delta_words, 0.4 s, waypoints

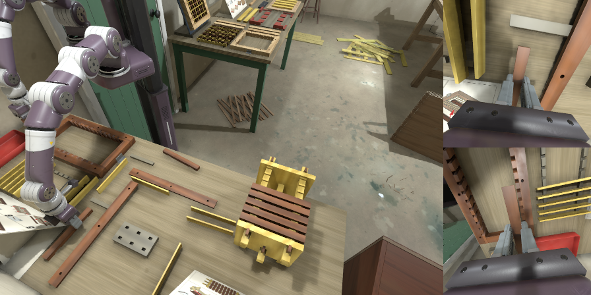R -757 680 718, 0 100 0, -40 0 -92, 20. L -523 818 347, 0 100 0, 91 0 -42, 20. Base. Camera 845, 1 75 66, 100 -2 0

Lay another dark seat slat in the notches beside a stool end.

R left 31 up 81 near 1 tipnear 6 cw 18 tipleft 3 close 20 L left 8 up 60 away 20 ccw 8 close 20 B500500500
